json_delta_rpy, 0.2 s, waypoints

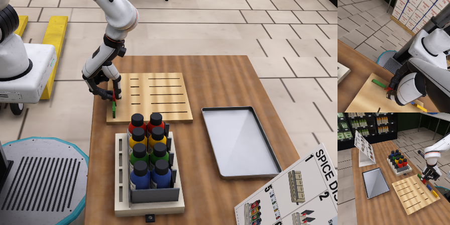R 439 -108 892, 31 2 -95, -95 -4 -32, 2, tips 22 44 178, 29 67 171, 7 67 168, -14 57 94, -30 55 85. Base. Camera 586 -1061 1644, 4 76 -65, 100 -1 6

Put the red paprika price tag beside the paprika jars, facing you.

{"arm": {"position": {"x": 0.1, "y": -0.7, "z": 6.5}, "grip": 0.00, "thumb": {"thumb_x": 0.7, "thumb_y": 15.8, "thumb_z": -3.9}, "index": {"index_x": -0.4, "index_y": -4.5, "index_z": -1.5}, "middle": {"middle_x": 0.0, "middle_y": -3.8, "middle_z": -2.2}, "ring": {"ring_x": 0.0, "ring_y": -0.1, "ring_z": -0.8}, "little": {"little_x": 0.2, "little_y": 0.0, "little_z": 0.1}}}
